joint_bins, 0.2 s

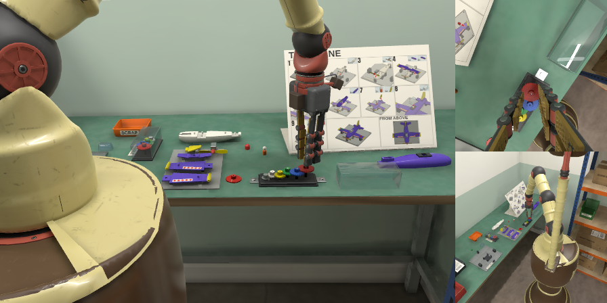R joints 47 48 4 95 -1 32 -165, 467 -462 73, 0 -1 -100, -88 -48 1, 27. Torso joints 292. Camera -452 -251 525, 90 -2 -43, -3 -100 -4

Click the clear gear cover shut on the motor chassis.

128 119 131 137 116 112 147 64 128
